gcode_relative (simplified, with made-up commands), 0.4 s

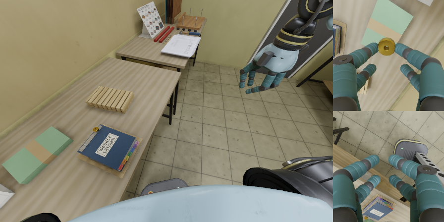R 357 -348 316, 0 0 -100, -99 -17 0, 12, tips 18 -21 131, 19 8 131, -19 8 131, -19 -21 131. L 377 584 298, 0 -1 -100, 18 98 -1, 20, tips 19 15 131, 19 -21 133, -19 -28 131, -19 28 131. Base. Camera 125 -12 571, 59 -11 -80, -18 -98 0

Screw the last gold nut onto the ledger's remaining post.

T1 G91 G1 X0.0 Y0.0 Z0.0 A0.0 B0.0 C0.0 S12.6
T2 G91 G1 X4.6 Y-55.7 Z-38.7 A-0.8 B0.1 C14.0 S5.8
